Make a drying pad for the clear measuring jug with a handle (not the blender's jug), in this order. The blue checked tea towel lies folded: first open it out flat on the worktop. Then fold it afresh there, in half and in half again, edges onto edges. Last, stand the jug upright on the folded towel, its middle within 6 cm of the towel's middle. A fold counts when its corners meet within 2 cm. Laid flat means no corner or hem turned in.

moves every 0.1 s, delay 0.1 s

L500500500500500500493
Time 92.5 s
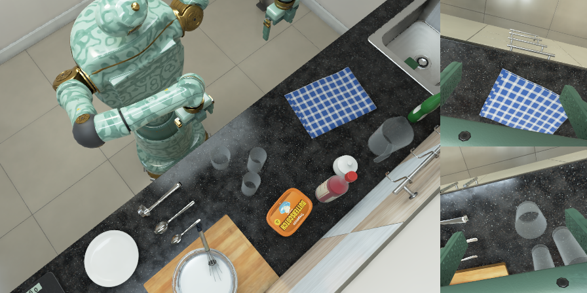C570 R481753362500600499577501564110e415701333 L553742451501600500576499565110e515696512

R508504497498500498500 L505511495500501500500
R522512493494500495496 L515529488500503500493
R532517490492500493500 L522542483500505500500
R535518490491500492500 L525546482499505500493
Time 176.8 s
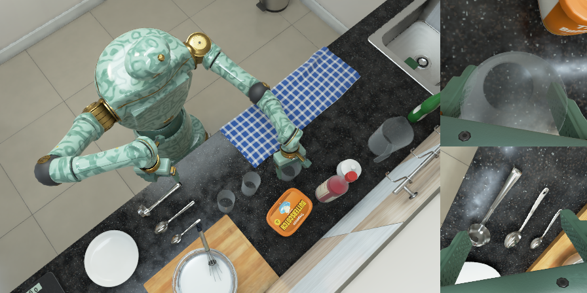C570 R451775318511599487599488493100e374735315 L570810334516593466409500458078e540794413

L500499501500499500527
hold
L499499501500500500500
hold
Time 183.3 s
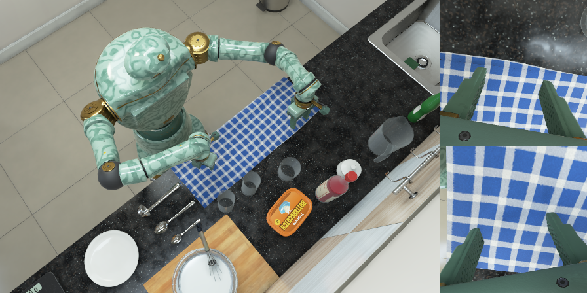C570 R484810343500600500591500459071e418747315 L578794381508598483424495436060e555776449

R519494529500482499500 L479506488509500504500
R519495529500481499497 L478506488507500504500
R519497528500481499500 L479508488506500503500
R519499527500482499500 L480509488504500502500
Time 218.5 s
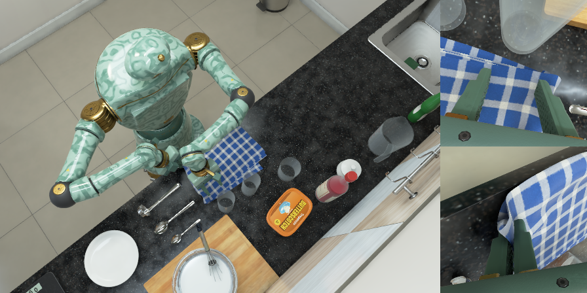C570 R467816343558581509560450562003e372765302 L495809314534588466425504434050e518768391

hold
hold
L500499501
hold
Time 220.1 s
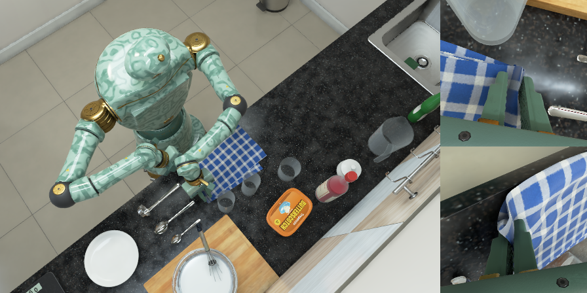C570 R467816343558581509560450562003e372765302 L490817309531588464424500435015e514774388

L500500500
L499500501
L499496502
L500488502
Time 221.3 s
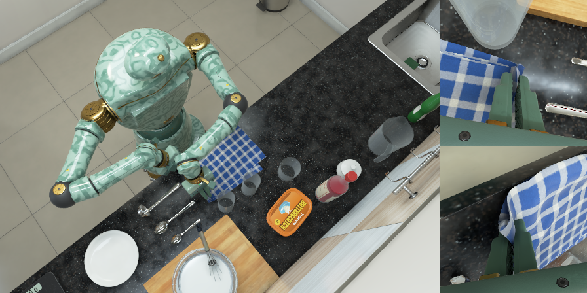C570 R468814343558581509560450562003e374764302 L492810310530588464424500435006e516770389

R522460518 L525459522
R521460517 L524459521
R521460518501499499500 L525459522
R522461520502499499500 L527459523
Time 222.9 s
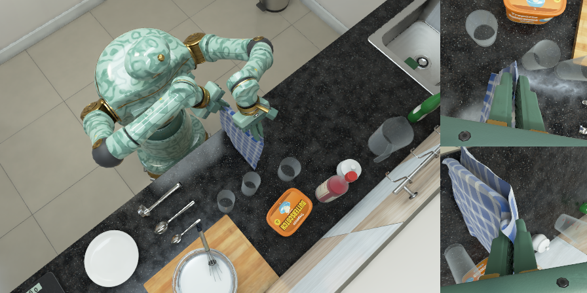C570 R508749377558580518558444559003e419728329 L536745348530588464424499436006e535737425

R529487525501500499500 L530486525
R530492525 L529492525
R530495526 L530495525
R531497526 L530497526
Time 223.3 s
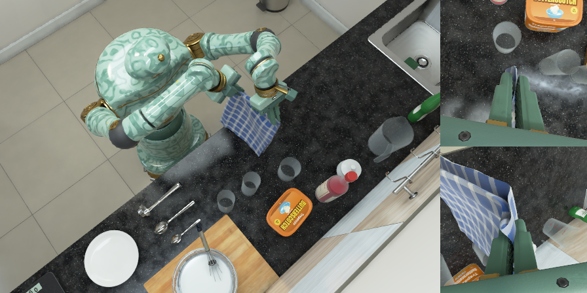C570 R520743387558579519558443558003e431726343 L548739359530588464424499436006e539736434

R530497525 L529497525
R524498520 L524498520
R519499516 L519499516e504501513
R515499512 L515499513e503500511
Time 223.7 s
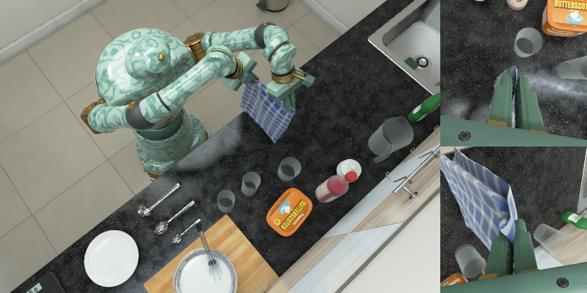C570 R532742398558579519558443558003e441727358 L561738369530588464423499436006e543739441

R513499511 L513498511e502501509
R508499507 L508499508
R503499503
hold
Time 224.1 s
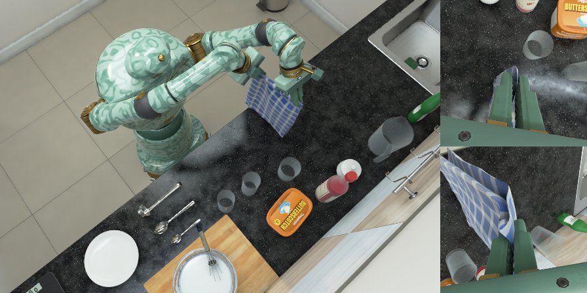C570 R538742402558579519558443558003e445730367 L566738374530588464424499435006e544739445

hold
hold
hold
L499499500
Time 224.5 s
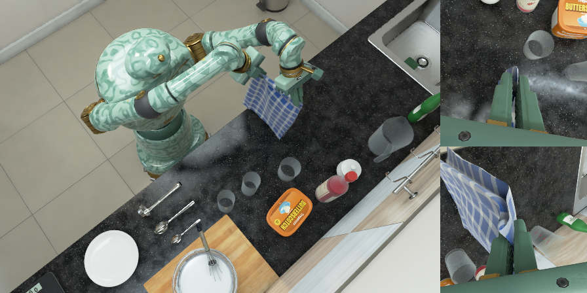C570 R538742402559579519558443558003e445730368 L566738374530588464424500435006e544739445

R498502499 L498501498
R496509492e494498481 L495508491
R493517484e491500468 L492515484
R489520479e488501463 L489518479
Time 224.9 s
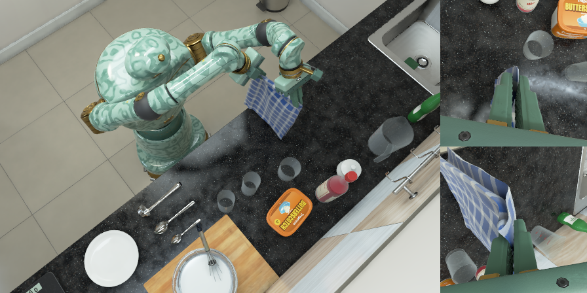C570 R537743401559579519558443558003e444729364 L565739372530588464424500435006e544740444

R486519478 L486517479
R481515478 L481513479
R475511477 L475511478
R472510476 L472510476
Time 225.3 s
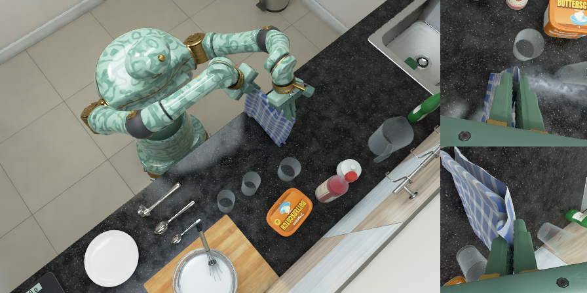C570 R532751392559579519558443558003e439730349 L560746363530588464424500435006e545743439

R472509475 L472510476
R473511476 L473511477
R473514478 L473514478500500500500
R474520480499500500500 L472521479501500499500
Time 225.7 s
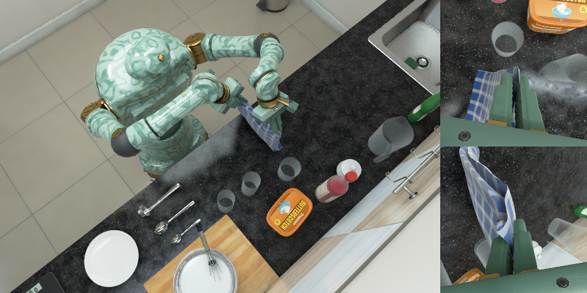C570 R521756381559579519558443558003e429731334 L549751353530588464424500435006e542743432

R474525481 L472527480501500498500
R475529483498500501500 L472531481501499497500
R476530483 L473533482501499497500
R476530484498501501500 L473533483501500497500
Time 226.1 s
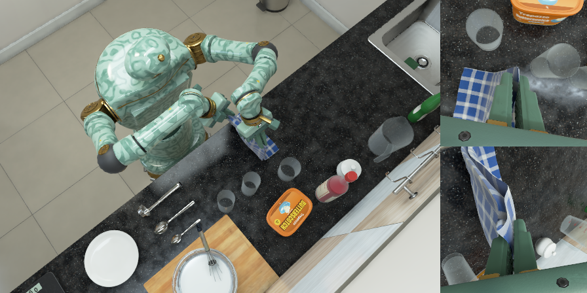C570 R510766373559579518558443559003e419735323 L538762344533588466424503435006e540745424

R476530484498501500500 L473533482501500498500
R475531484 L473533482501499498500
R476530483498500500500 L473532482501499497500
R476530483 L473532482501500497500
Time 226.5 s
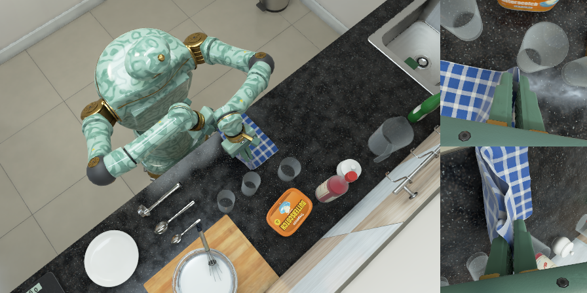C570 R500779366559579516558445560003e410740315 L527776336537587468425507434006e537749415

R476530484498501501500 L473532483501500498500
R476531484498501501500e478511490 L473533483501499498500
R476530484 L473533482501499497500
R476530483498501500500 L473532482501500497500
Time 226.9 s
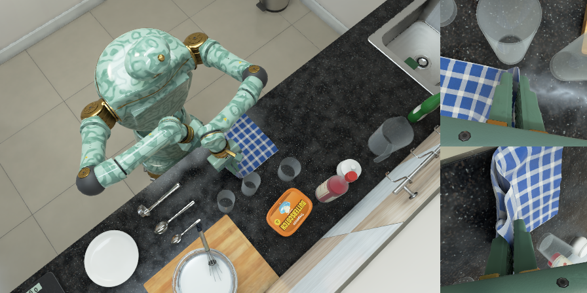C570 R491793359559580513559447561003e400746309 L516790328541586470426511433006e531754405

R476530483498501500500 L473532482501500497500
R476530484498501500500 L474533482501499497500
R476530484498500501500 L474532482
R476527484498500501500 L474529483501500498500
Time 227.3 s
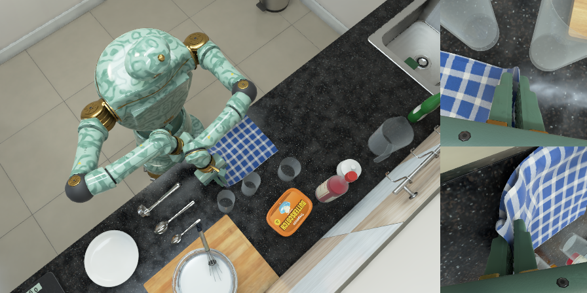C570 R481805351559580511559448561003e389753304 L505804320545585472428516433006e521761394

R478523484 L475524484500500498500
R479515485499501500500 L478517485
R483509488 L482510488
R490504493 L490504494
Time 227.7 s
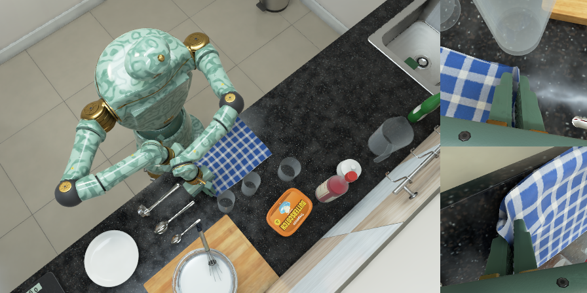C570 R471815345559581509560449562004e378760303 L495815312547584473429519432006e510767387

L497501498
hold
L500500500500500500500
hold
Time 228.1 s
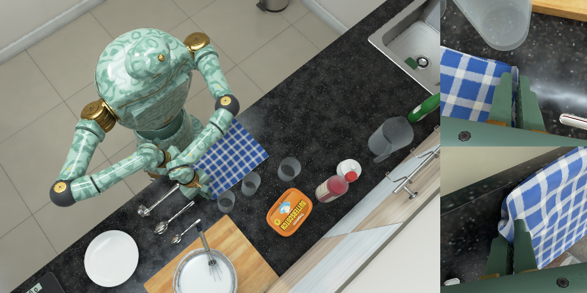C570 R469816343558581509560450562004e374762303 L492816310547584473429518433006e507769385

R500499501
R500499501500500500510 L500499501500500500505
R498498499500500500507 L498499500499501502500
R496498497500500500516 L496498498498501504511
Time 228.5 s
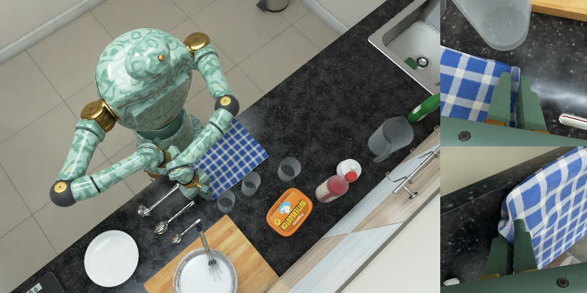C570 R469816343558581509560450562006e374762303 L492816310547584473429519433011e507769385

R496498497 L495497498497501505500
R495498497 L494497498497501505500
R491494493502499503500 L491494496497502505500
R485490488505498506500e482495505 L486489493497502505500
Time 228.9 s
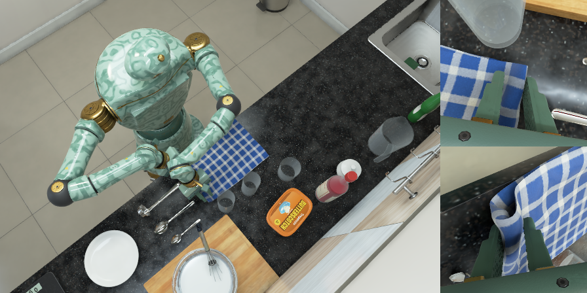C570 R467816341558581509560450562022e372762303 L490815309542586469427512433022e509769386

R482481485506498506500 L483481494497501504500
R481474485504498505503 L484474498497501503505
R482470485501499505500 L491471507498497504500
R485469485498500505503 L499471516499493505512
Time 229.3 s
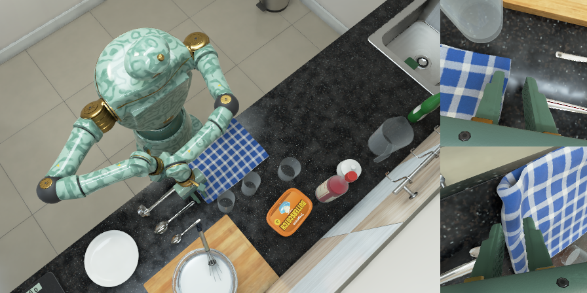C570 R460809335552584516562450560023e363760306 L484808307536587465425505434022e506766385

R490476489497500504500 L508479522500488506500
R494486493497501504500 L515490525501484507508
R497493495497501503500 L519498526502482507500
R498494495497501503504 L520499526502482507507
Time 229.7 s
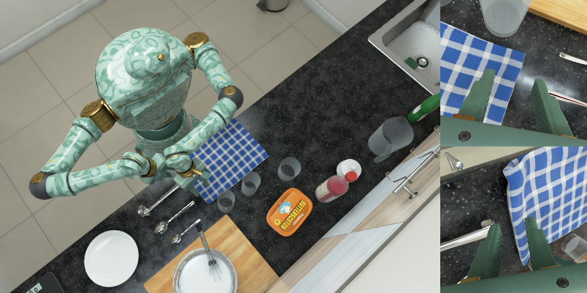C570 R456799330547587513565456561026e360757308 L486800315533589469436498423042e511759389

R497494495497500503500 L520499526501482506500
R497494495497500504503 L520499526501482506508
R497494495496501504500 L520500526502481506500
R498495495496501504500 L520500526502481506507
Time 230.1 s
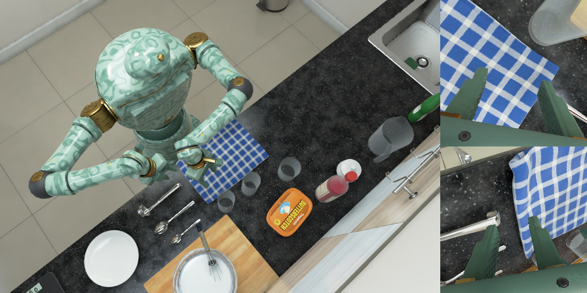C570 R455797328543590509567461563033e361754308 L494799325532592478457493410057e520754396

R497495494496501503500 L520499526502481505500
R497494495497500503504 L520499526502481504508
R497494495497500504500 L519499526502481504500
R498494495496501504503 L519500526502481504508
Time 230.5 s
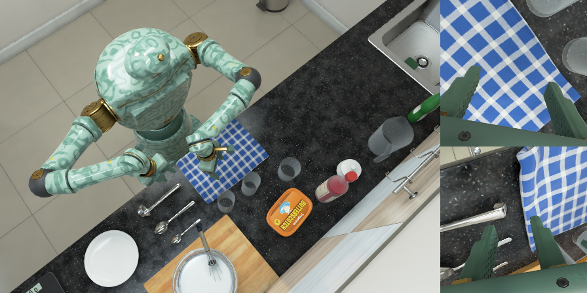C570 R454794326539592504570468564037e362752309 L502799336529595487483492402072e526749403

R498494495496501504500 L520499526503481503500
R497494494496501504500 L519499526503481502507
R497495494496501504500 L519499525502481502500
R497495495496501503505e503490504 L519499525502481502508
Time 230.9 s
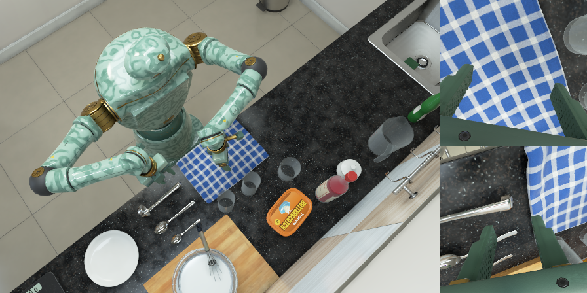C570 R453792323533594499572475565040e364748310 L510799346527596497511494401087e531745411

R498494495496500503500 L519499525503481501500
R497494495497500504500 L518499526503481501507
R497494494497501504500 L518499525503481500500
R498494495496501504505 L519499525503481500508
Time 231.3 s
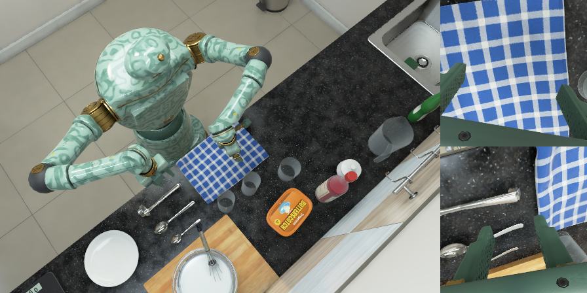C570 R452790321529596494574482565045e365745311 L518799357524597507538497407102e535741419

R498494495496501503500 L519499525503481499500
R497495495496501503500 L518498525502482499500
R498497496 L512498517502488499500
R499498499499500501500 L505499507
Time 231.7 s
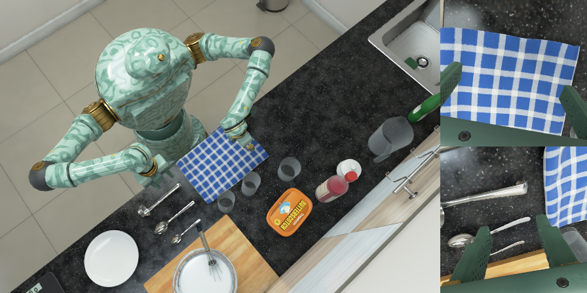C570 R451788318524596488575489565050e367742312 L526798367521596516561499421110e537738427

L501500501501499500500
hold
hold
L500512501
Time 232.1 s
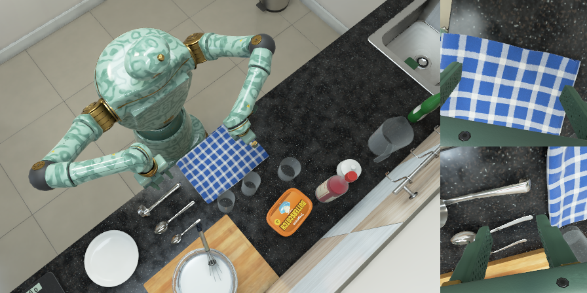C570 R451788318523597488575490565050e367741312 L527799369521596518565500424110e537737428

L500527501
L501536501
L501536501
L500529502
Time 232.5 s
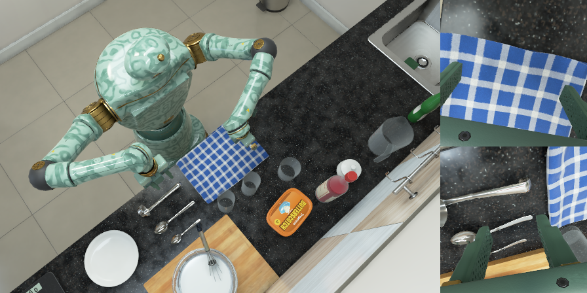C570 R451788318523597488575490565050e367741312 L527808369521596518565501424110e540742426

L499519501
L499513500
L499512501
L500509501
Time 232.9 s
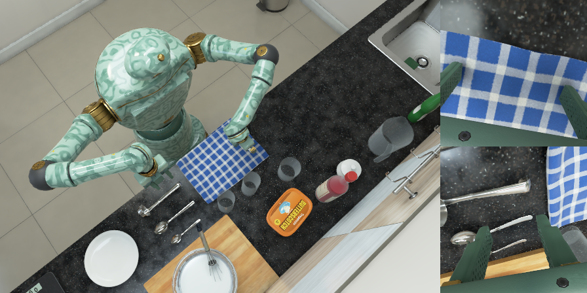C570 R451787318523596487575490565050e367741312 L527818369521596518565501424110e542748425

hold
hold
L506505505
L512505510
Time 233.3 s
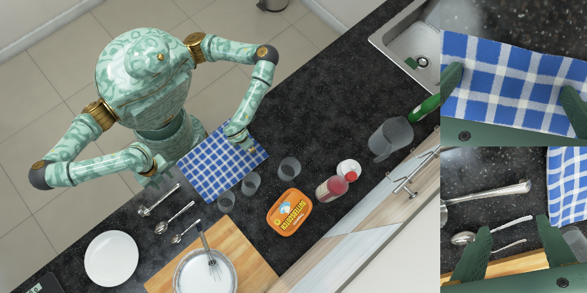C570 R450787318523596487575490565050e367741312 L527819369521596518565500424110e542749425

L515505513
L515504513
L510504509
hold
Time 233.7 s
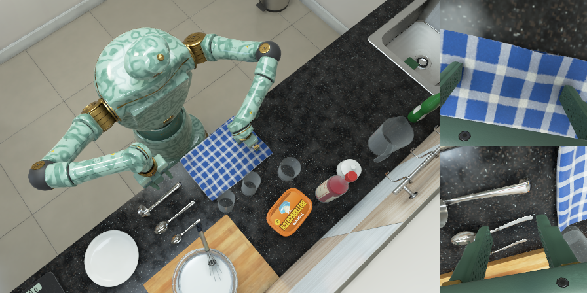C570 R450788318523596488575490565050e367741312 L532819373521596517565500424110e545750430

L502504502
hold
R502499500500500500506 L504504504
R509495500498500500500 L515504513
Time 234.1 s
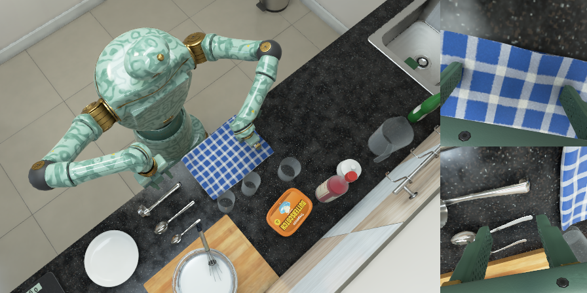C570 R450787318523596487575490565050e367741312 L533819374521596517565500424110e545750431

R517491501495500499509 L529504523
R522489502494500498500 L537504529
R522489501494501497507 L537504530
R521489499495501497500 L536504529
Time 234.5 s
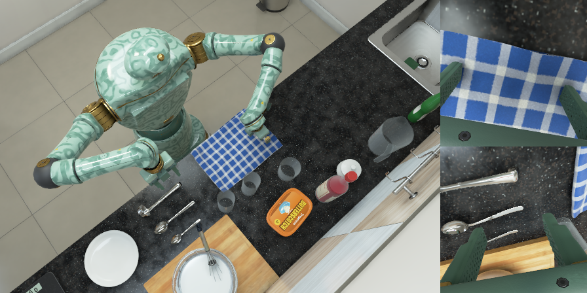C570 R457784318525595481575493565071e372738313 L544819383521596517565500424110e549752440

R522489500495500497506 L537504529501500500500
R523490500495500497500 L538504529
R523491500494500497504 L538504529
R521493499495501497500 L538504528
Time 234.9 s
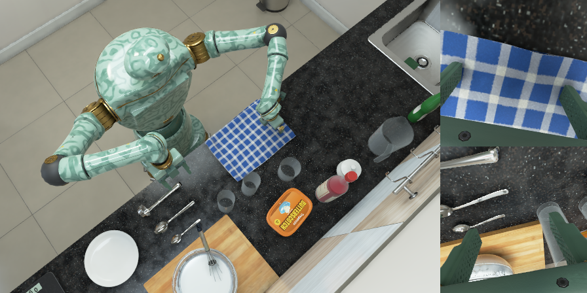C570 R466780318529592474575495565081e380734314 L559819394521596517564500424110e552756455

R519494498496501498503 L538504527
R518495498496500498500 L539504526
R518496498496500498500 L540504526501501499500
R518497498496500498500 L540504526
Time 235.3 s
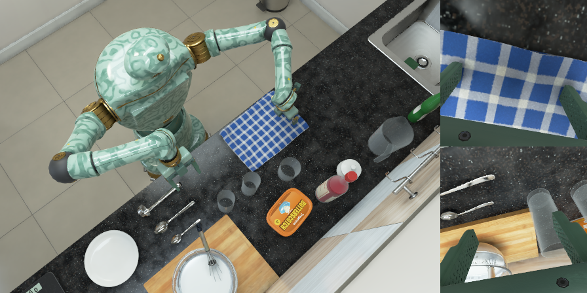C570 R474777317531590468576497565084e387732316 L574819405521596517564500423110e553761466

R518498498497500498504 L540504525501501500500
R518498498497500498500 L540504525
R518498497497500498500 L540504525
R518498497497500498500 L540504525
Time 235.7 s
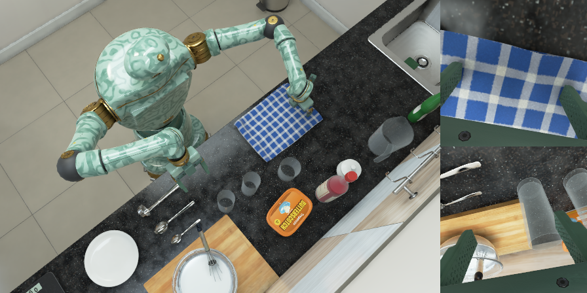C570 R482776316534587464576497565088e393731317 L589819415520596517563500423110e553765472

R518498497497500498504 L540504525501501499500
R518498497497500498500 L540504526
R518498497497500498500 L540504526501501500500
R518498497496501498500 L541504525
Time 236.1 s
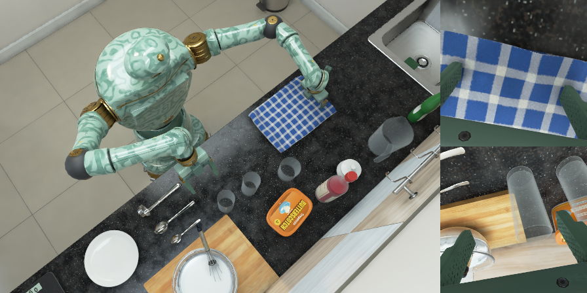C570 R489776314536585461576498565092e399730318 L605819425521596517562501422110e553768475

R517499497496501499503 L540504525
R516500496498500499500 L535504523501501499500e502500492
R514501494499500499500 L531504521
R512502491499500499500 L526504519
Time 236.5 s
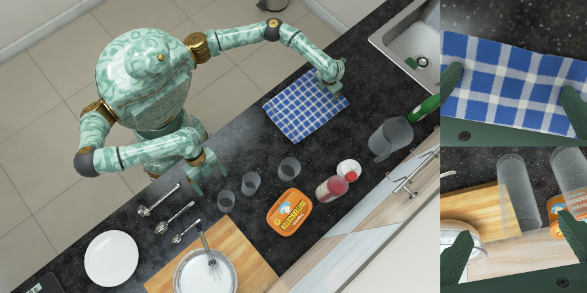C570 R496776313537583457576499565095e405730320 L620819434521596517561501421110e553769472

R511502490 L522502516
R507501494 L513493511
R502501498 L505480504
L500462500
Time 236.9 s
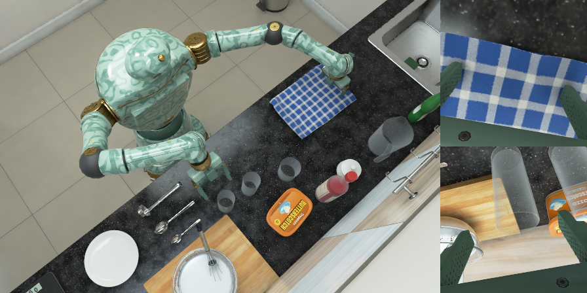C570 R500776309537582457576500565095e408732320 L627817439520596518561501421110e554769468

R498499500 L497451499
L497447498
L498451498
L498469499
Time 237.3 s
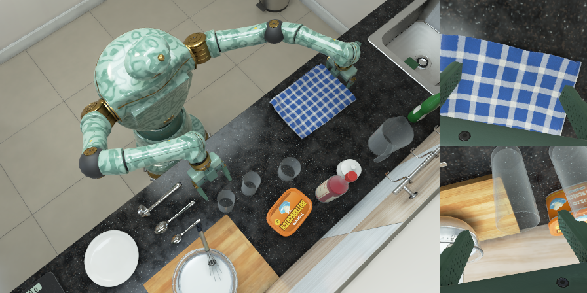C570 R499776309537582456576500564095e408732320 L626797438521596517561501421110e553762465

hold
hold
L500500500
hold
